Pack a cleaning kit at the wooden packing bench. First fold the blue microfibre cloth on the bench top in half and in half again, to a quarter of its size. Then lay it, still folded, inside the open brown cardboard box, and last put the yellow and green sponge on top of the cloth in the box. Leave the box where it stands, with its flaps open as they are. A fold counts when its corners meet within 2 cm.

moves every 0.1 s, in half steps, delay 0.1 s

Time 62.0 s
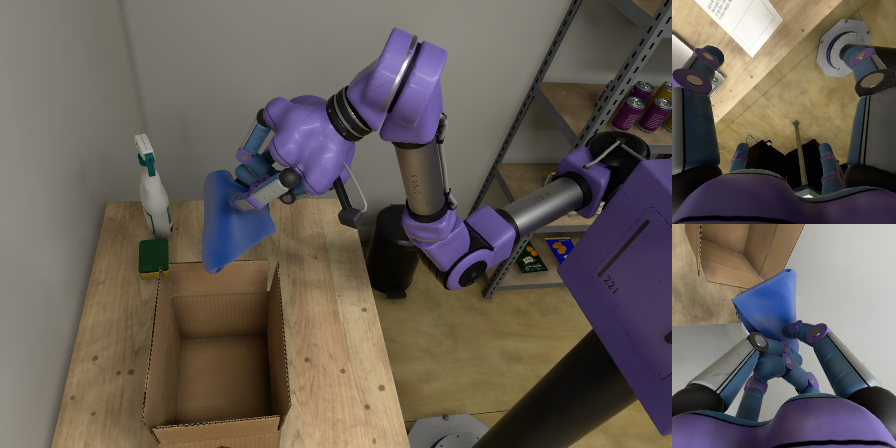C547 R483617379432574505428433516000t500521647i513497680m500476608r486502680 L587661247500600500478500598195t500610679i610500679m500390679r390500679

R517544594504504507500t500508491
R515548593503504506500
R512552590504504504500t500507490
R513558587
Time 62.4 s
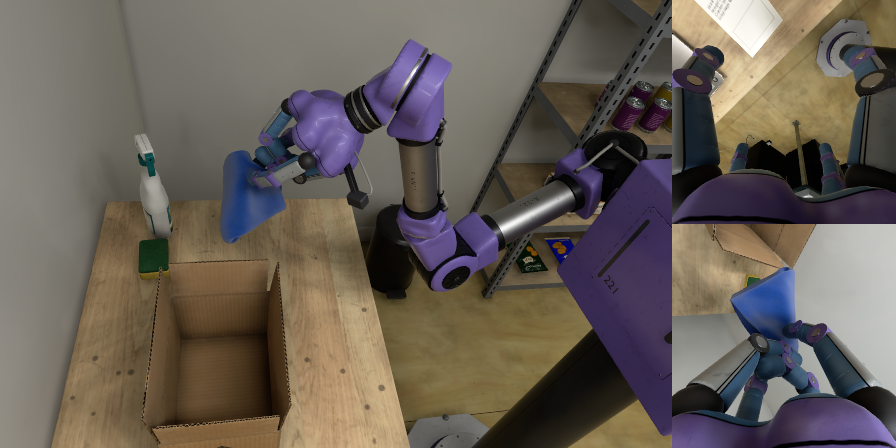C547 R487626399428569508433428517000t500521647i513497680m500477608r486502680 L587661247500600500478500598195t500610679i610500679m500390679r390500679

R514562583503502500500
R514564583504502499500t500507489
R513566578503502497500t500507490
R512570574502502493500
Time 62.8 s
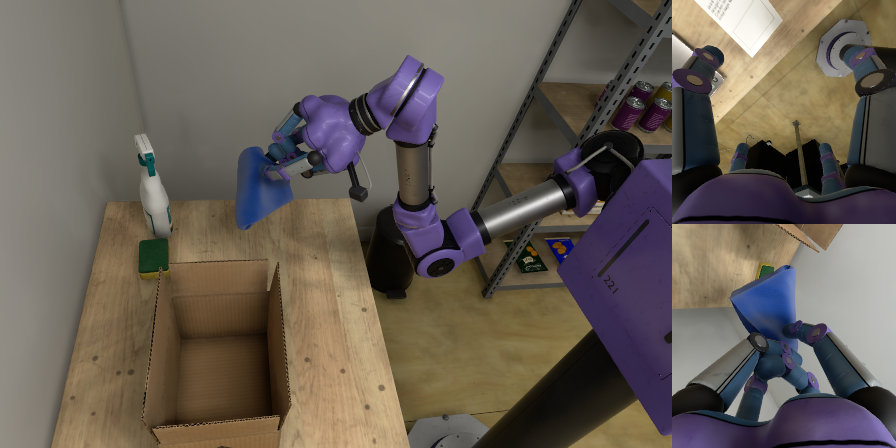C547 R490639416427568511434427515000t500521646i513498680m500476608r486502680 L587661247500600500478500598195t500610679i610500679m500390679r390500679

R510572573500500489500t500508491
R509574571500500486500t500508492
R509576568499500484500t500508491
R509580563496500479500t500507490
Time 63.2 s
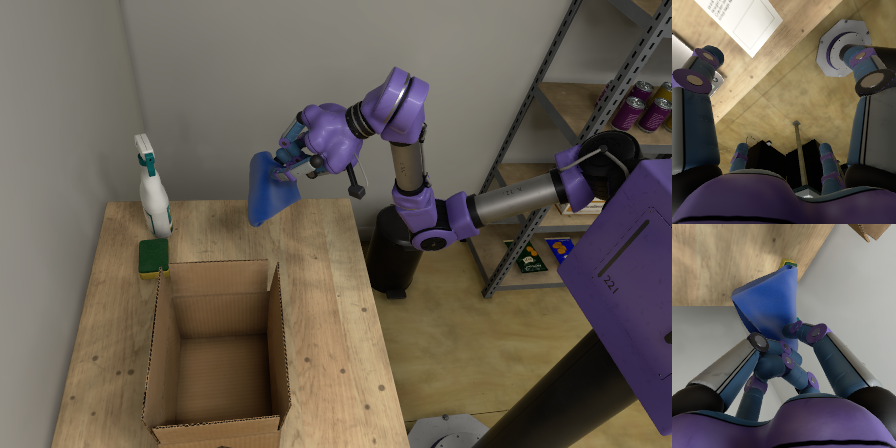C547 R492655432433573512429432515000t500521647i513498680m500477608r486502680 L587661247500600500478500598195t500610679i610500679m500390679r390500679

R508580558495500474500
R504582551494500473500t500507490
R501582542492500471500t500507490
R500578533490498471500
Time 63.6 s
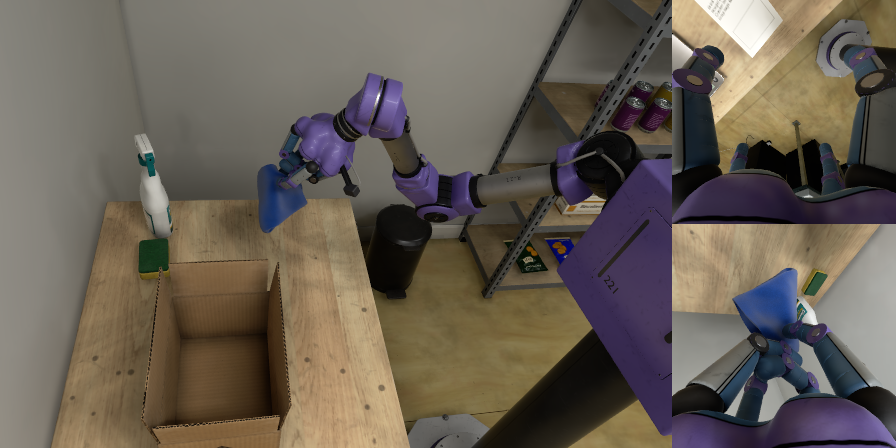C547 R494673443447584509418446517000t500521646i513498680m500476608r486502680 L587661247500600500478500598195t500610679i610500679m500390679r390500679

R498572521488498473500
R498568510490498474500t500508491
R499562499489498477500t500508492
R502558487489498480500
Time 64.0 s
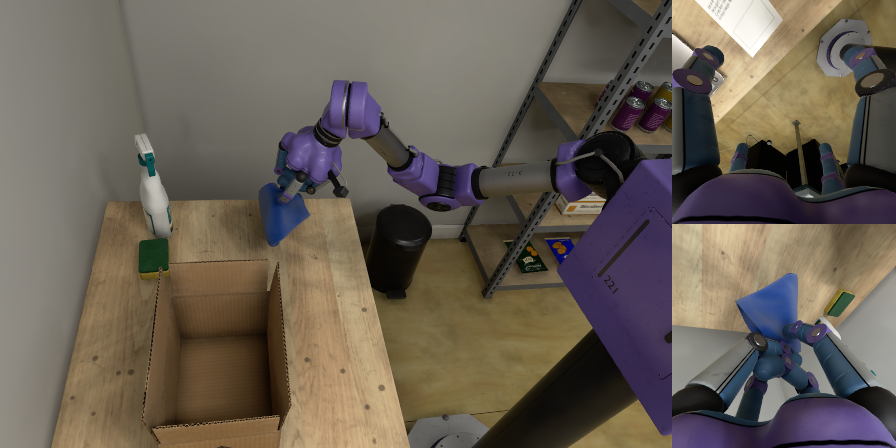C547 R495688447464593502408465520000t500520647i513498680m500476608r486502680 L587661247500600500478500598195t500610679i610500679m500390679r390500679

R502554482491498481500t500507490
R501552483492500483500
R500552486492500486500
R500552489493500487500t500507490
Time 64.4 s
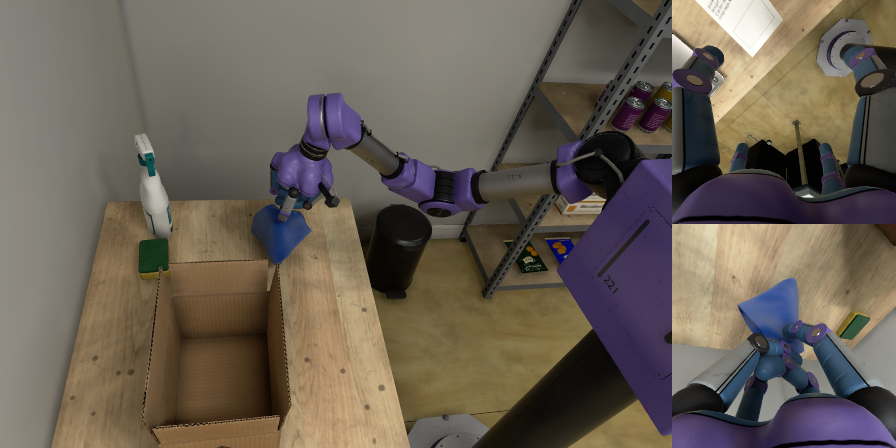C547 R495700443477597495405479521000t500521646i513498680m500477608r487502680 L587661247500600500478500598195t500610679i610500679m500390679r390500679

R500542492495500488500m500498504
R500522494
Rt500508491
Rt500508492
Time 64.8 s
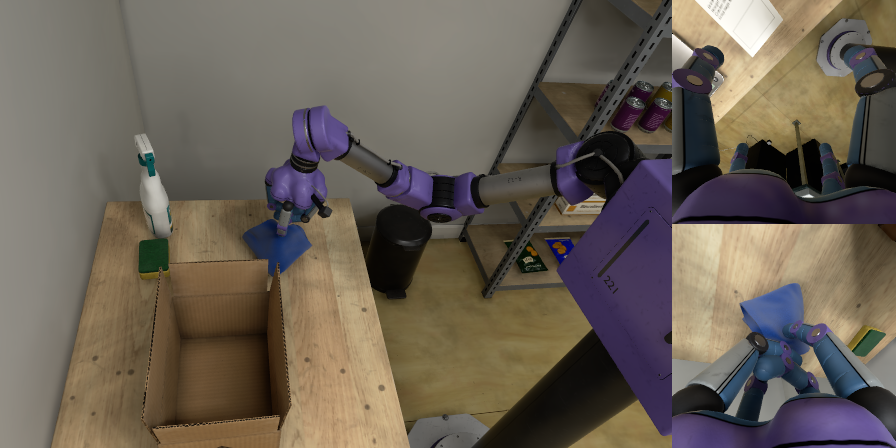C547 R496707441484598492403486521000t500520646i513498680m500476607r487502680 L587661247500600500478500598195t500610679i610500679m500390679r390500679

Rt500508491
Rt500507490
hold
R496500498503496500500t500507490
R485500495508486500500t500507490
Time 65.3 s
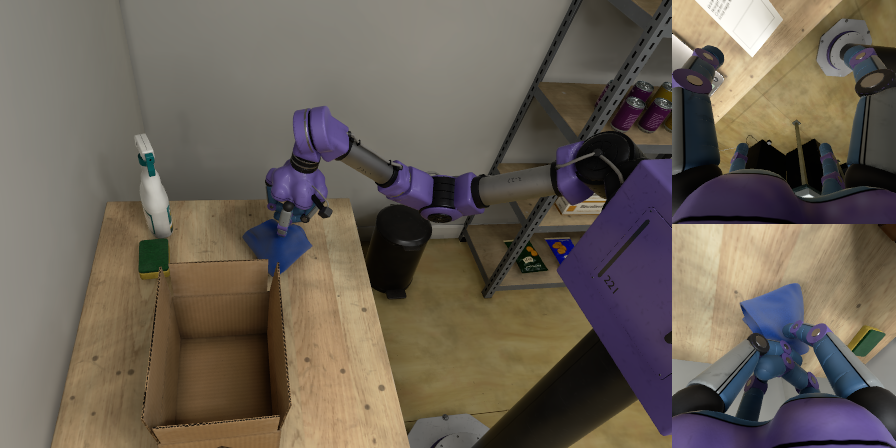C547 R496707441483598492403485521000t500521646i513498680m500476608r487502680 L587661247500600500478500598195t500610679i610500679m500390679r390500679

R476500492513476502500
R471502492514470500500
R469504493513468499500t500508492
R468508497509466497500
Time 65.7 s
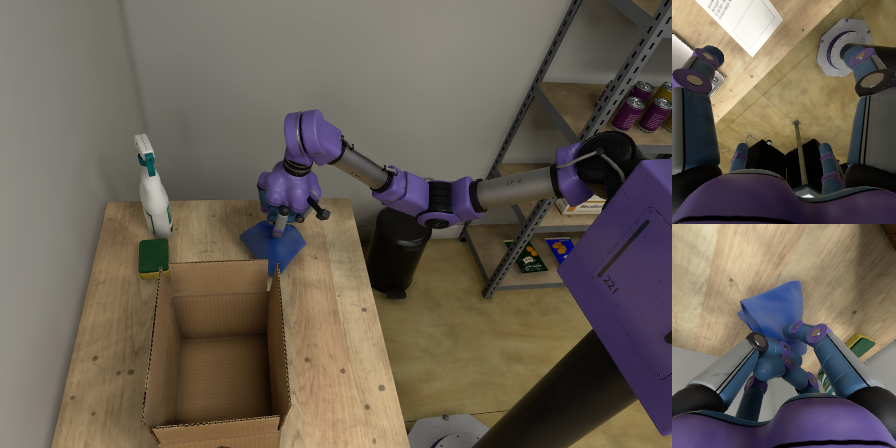C547 R490707440484599497401484502000t500520646i513498680m500476607r487502680 L588661247500600500478500598195t500610679i610500679m500390679r390500679

R472514505506468495500t500508491
R478522515503470492500t500507490
R485526519502474490500
R494516514t500507490
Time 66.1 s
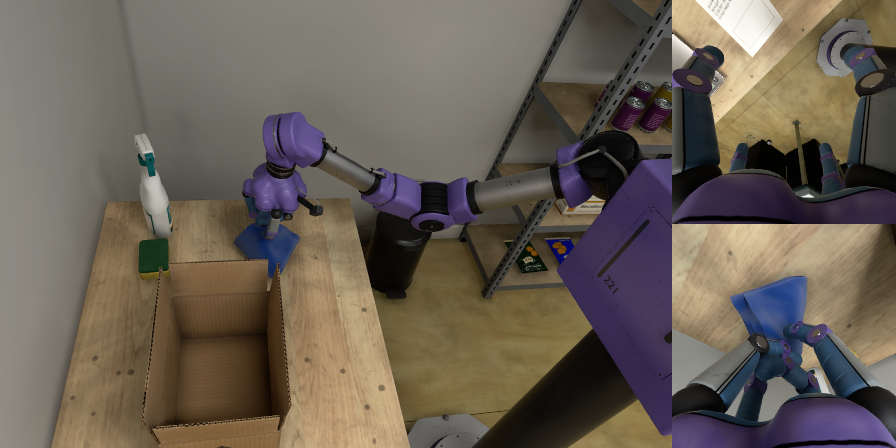C547 R485711442490600498403490478000t500521646i513499680m500477608r487501680 L587661247500600500478500598195t500610679i610500679m500390679r390500679

R500504506501496499500t500507489
Rt500507490
hold
Rt500508492
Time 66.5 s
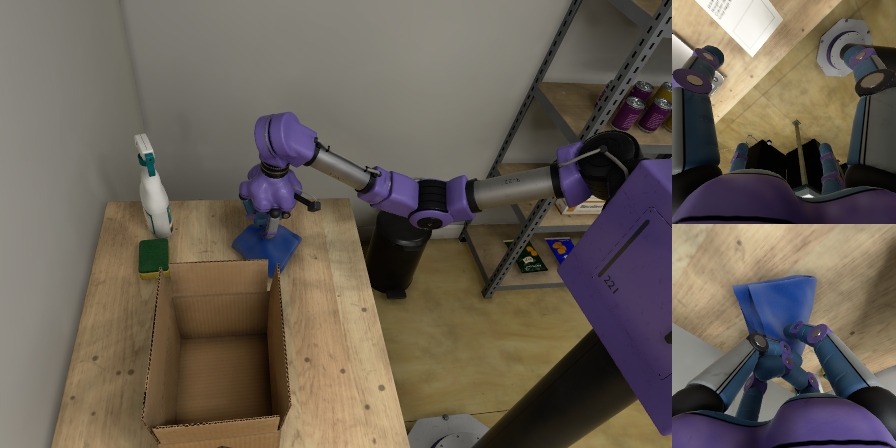C547 R485712443492600498404492474000t500520646i513499680m500476607r487501680 L587661247500600500478500598195t500610679i610500679m500390679r390500679

Rt500508492
R499506501
R498522507502500493500t500507490
R500538514503498489500
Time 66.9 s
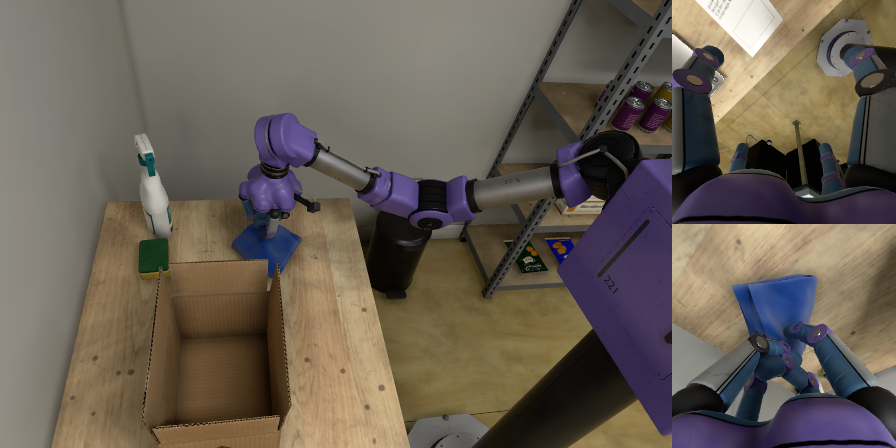C547 R485714444494600498404494474000t500521647i513499680m500477608r487501680 L588661247500600500478500598195t500610679i610500679m500390679r390500679

R501542518503498489500t500507490
R502536520502498493500t500507490
R501520513
R501506504501500499500
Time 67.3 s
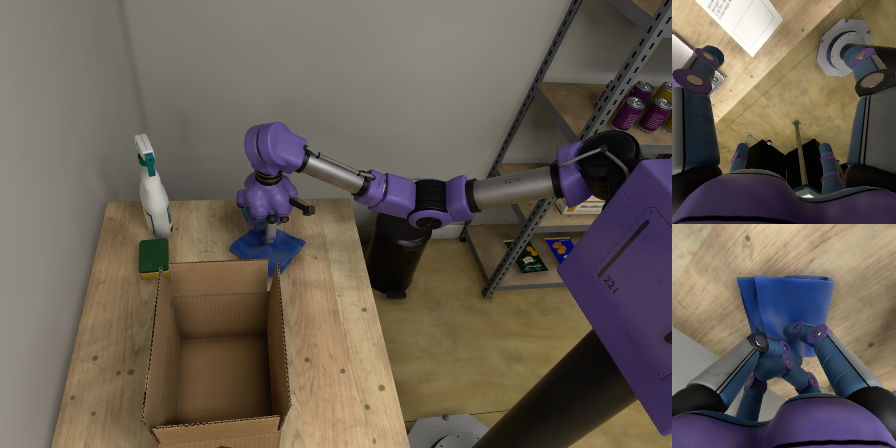C547 R485722448500600500404500473000t500521646i513499680m500476607r487501680 L587661247500600500478500598195t500610679i610500679m500390679r390500679

Rt500508492
hold
Rt500508491i500501499r500499499
Rt500507490i507501501r493499501
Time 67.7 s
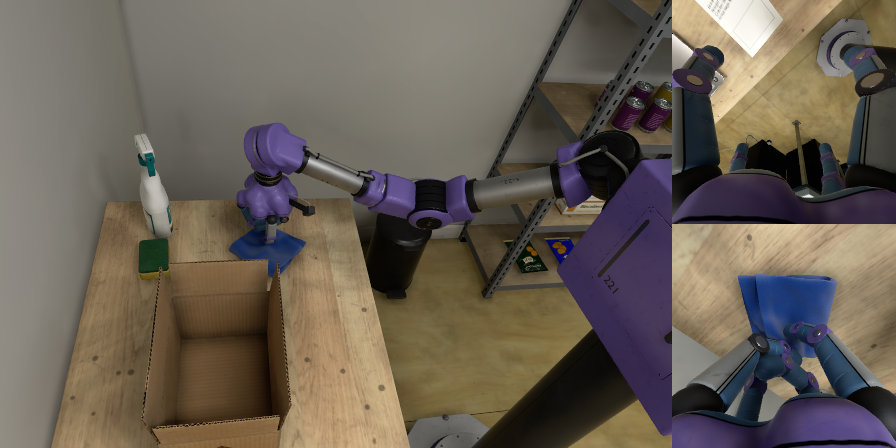C547 R485721448500600500404500473000t500521647i515499680m500477608r486501680 L587661247500600500478500598195t500610679i610500679m500390679r390500679

Ri507501501
Rt500507490i507500501r493499501
Rt500507489i507500500r493500500
Rt500507490i507500500r493500500
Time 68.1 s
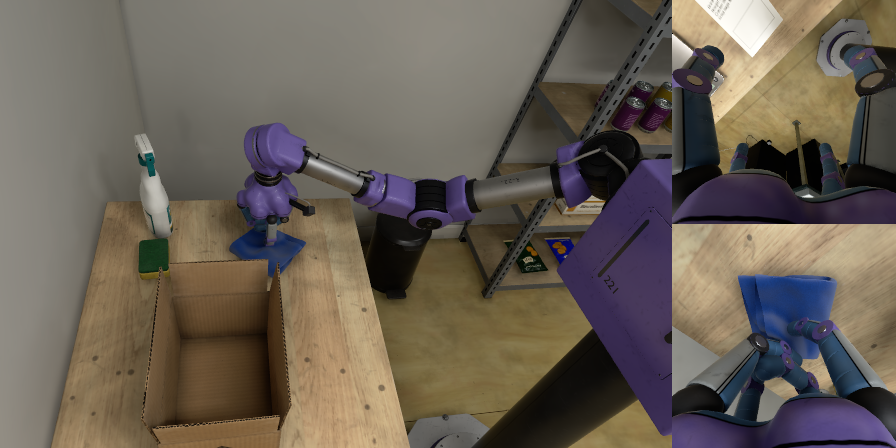C547 R485721448500600500404500473000t500521646i522500681m500476607r479500681 L587661247500600500478500598195t500610679i610500679m500390679r390500679

Ri507500500r493500500
Rt500508492i507500500r493500500
Ri507500500r493500500
Rt500508492i507500499r493500499
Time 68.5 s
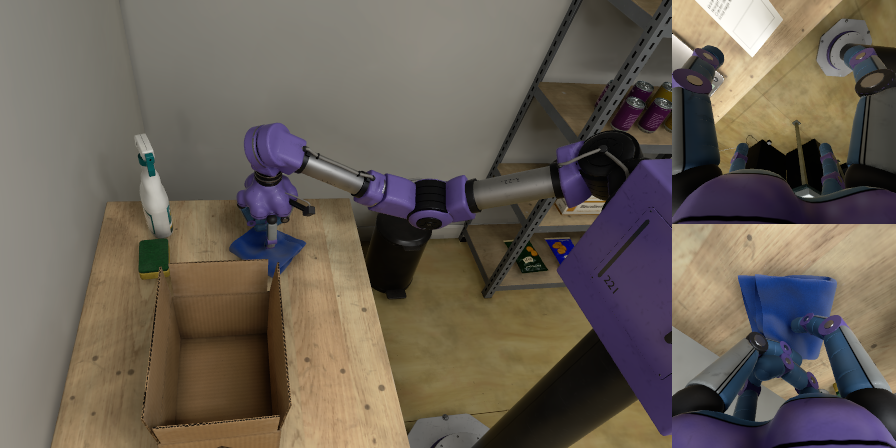C547 R485721448500600500404500473000t500520648i530500681m500476607r470500680 L587661247500600500478500598195t500610679i610500679m500390679r390500679

Rt500508491i507500499r493500499
Ri507500499r493500499
Rt500508490i507500499r493500499
Rt500508489i508500499r492500499
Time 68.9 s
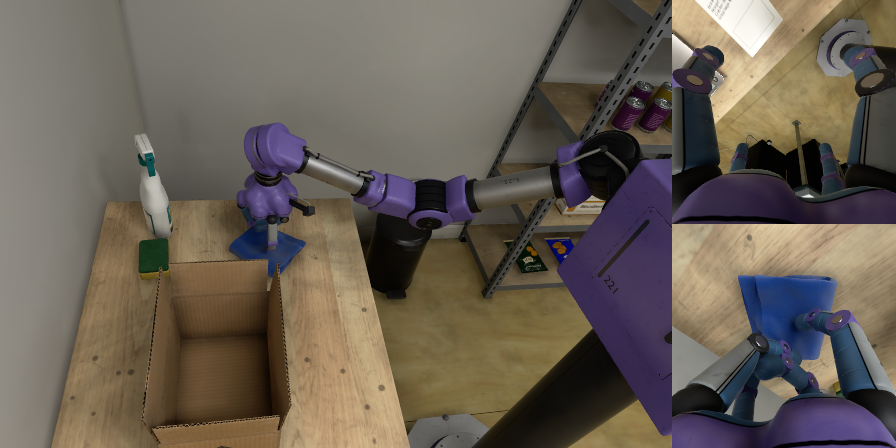C547 R485721448500600500404500473000t500520648i538500679m500476608r463500679 L587661247500600500478500598195t500610679i610500679m500390679r390500679

Ri507500500r493500500
Ri505500500
R503494497498500504500
R510468490495500513500
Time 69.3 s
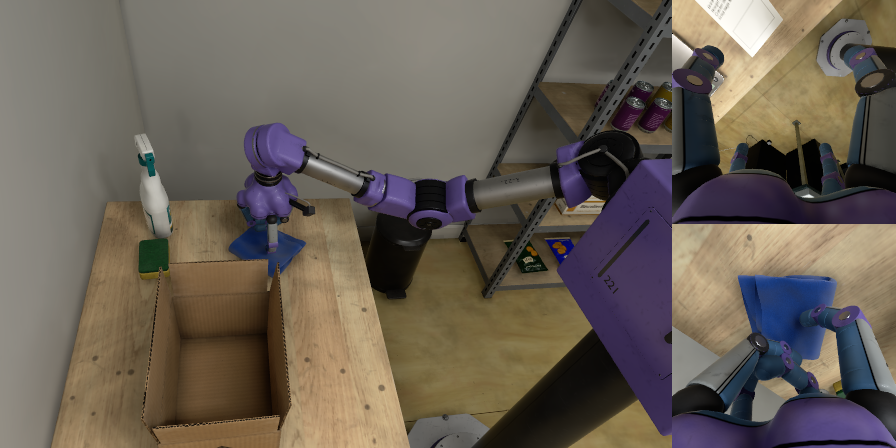C547 R485721447499600500404499473000t500521648i544500679m500476607r456500679 L587661247500600500478500598195t500610679i610500679m500390679r390500679

R523442481494500522500t500507491
R539436466494500522500
R545446461492500518500t500508491
R529470473495498510500
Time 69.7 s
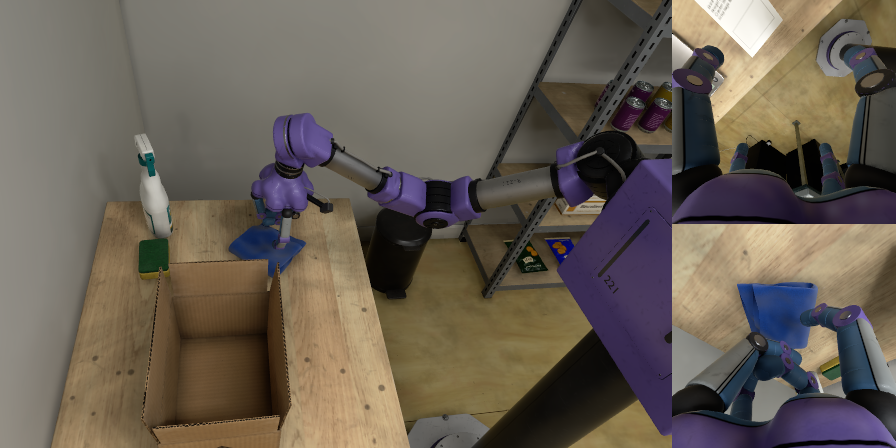C547 R492709441483599496405483473000t500520648i545500679m500476607r456500679 L587661247500600500478500598195t500610679i610500679m500390679r390500679

Rt500508489
hold
hold
Ri493500501r508500501
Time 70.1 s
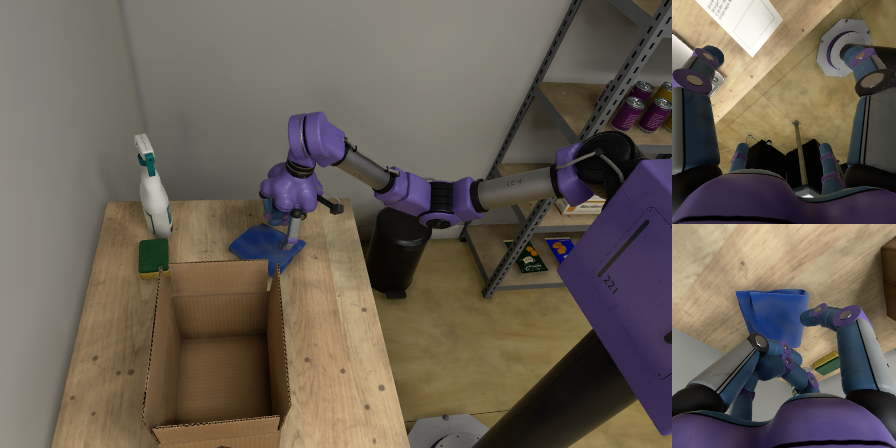C547 R493708440482598495406482473000t500521647i545500679m500476607r456500679 L588661247500600500478500598195t500610679i610500679m500390679r390500679

Rt500507491
R500500500i492500500r508500500
Rt500508492i492500499r507500499
Rt500508491
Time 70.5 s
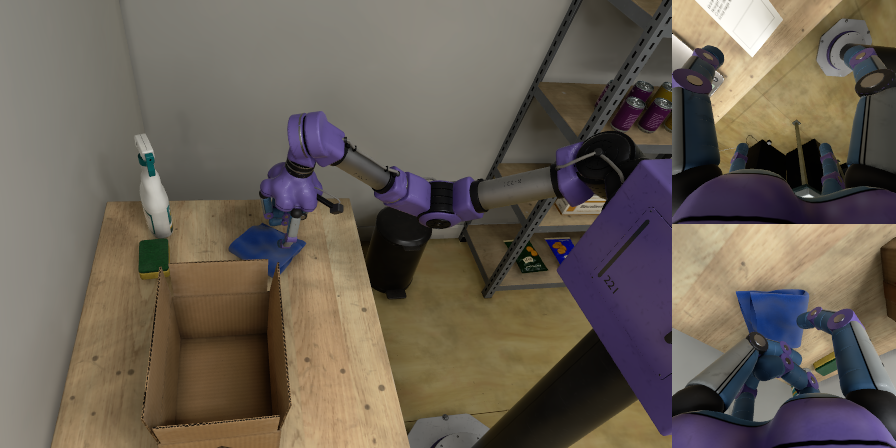C547 R493708440483598495405482473000t500520649i536500679m500476607r464500680 L587661247500600500478500598195t500610679i610500679m500390679r390500679

hold
Rt500508489
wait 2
R493528484502504493500
R488556470503506489500
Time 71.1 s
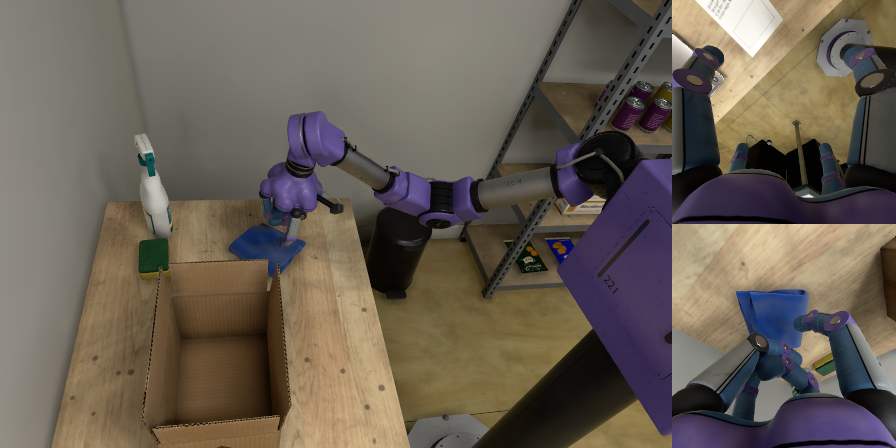C547 R493708440483598495405482473000t500521648i533500679m500476607r467500679 L587661247500600500478500598195t500610679i610500679m500390679r390500679

R487566468503506486500t500507491
R491560478505504487500
R493552487505502487500t500508491
R495546491505500487500t500508491
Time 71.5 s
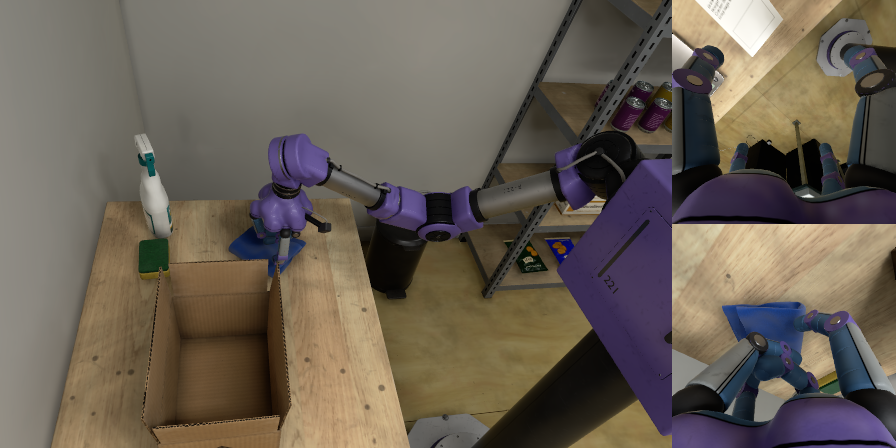C547 R491722434493600498403493476000t500520648i533500679m500476607r467500679 L588661247500600500478500598195t500610679i610500679m500390679r390500679

R496536496503500489500t500508489
R499528499503500492500
R499516499502500496500
hold
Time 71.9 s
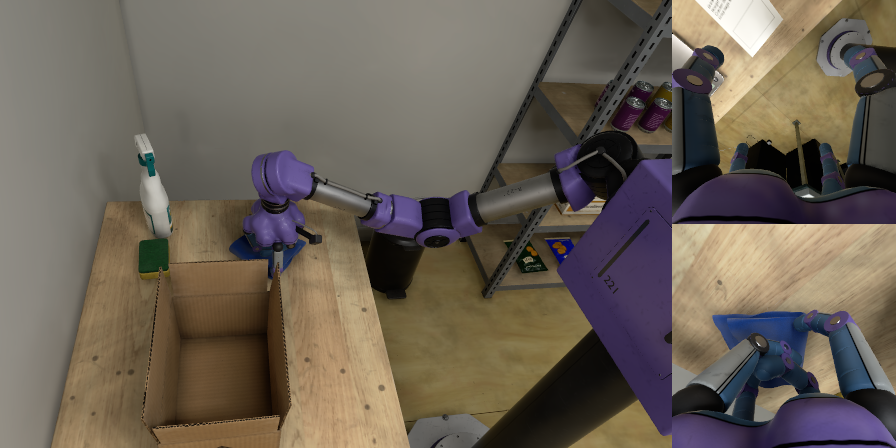C547 R490728433501600500403501476000t500521647i532500678m500476607r468500679 L588661247500600500478500598195t500610679i610500679m500390679r390500679

Rt500507491
hold
Rt500507492i493501501r507500501
hold
Rt500508491i493501500r507500500
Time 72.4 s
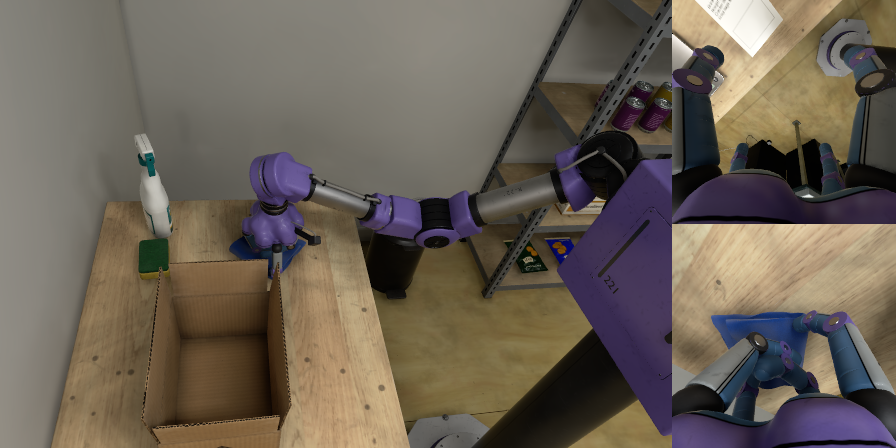C547 R490728433501600500403501476000t500520648i528500679m500476607r471500680 L588661247500600500478500598195t500610679i610500679m500390679r390500679

R501506501t500508489i493500500r507500500
Ri493500500r507500500
Ri493500500r507500500
Ri493500500r507500500
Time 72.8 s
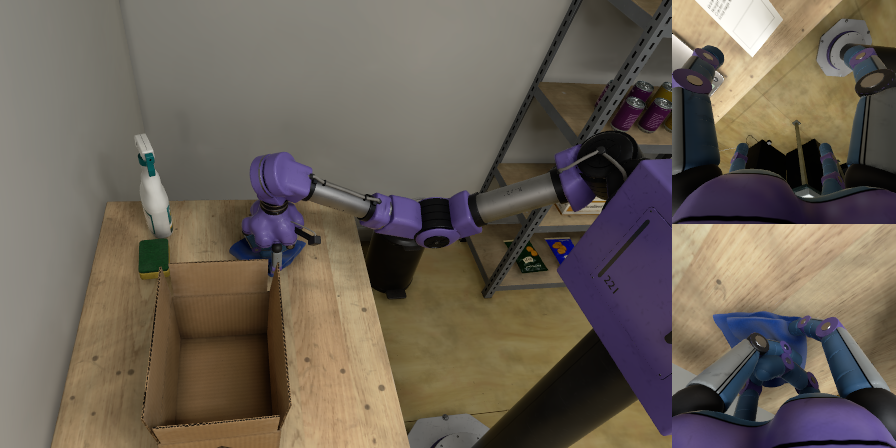C547 R490728434501600500403501476000t500521647i521500679m500476607r478500680 L588661247500600500478500598195t500610679i610500679m500390679r390500679

Rt500507491i493500500r507500500
Ri493500499r507500499
Rt500507492i491500497r509500497
Rt500508491i489500496r511500496
